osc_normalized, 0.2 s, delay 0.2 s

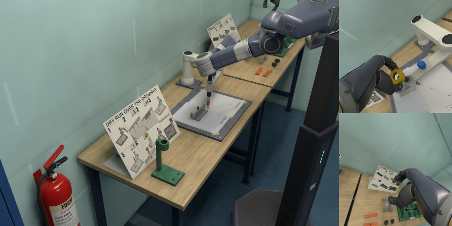R 557 -359 504, 34 0 -94, 94 0 34, 41, tips 15 19 124, 23 74 125, 6 75 125, -10 40 66, -22 39 59. L 499 152 274, 0 0 -100, -93 -37 0, 41, tips 15 -19 124, 23 -74 125, 7 -75 125, -10 -43 56, -22 -42 51. Base. Camera -778 1389 1161, 67 -49 -56, -60 -80 0

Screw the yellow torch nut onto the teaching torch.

[0.000, 0.000, 0.000, 0.000, 0.000, 0.000, 0.16, 0.000, 0.000, 0.000, 0.000, 0.000, 0.000, 0.000, 0.000, 0.000, 0.000, 0.000, 0.000, 0.000, 0.000, 0.000, 0.001, -0.002, -0.129, 0.000, 0.000, 0.000, 0.47, 0.000, 0.000, 0.000, 0.000, 0.000, 0.000, 0.000, 0.000, 0.000, 0.000, 0.000, 0.000, 0.000, 0.000, 0.000, 0.000, 0.000, 0.000]
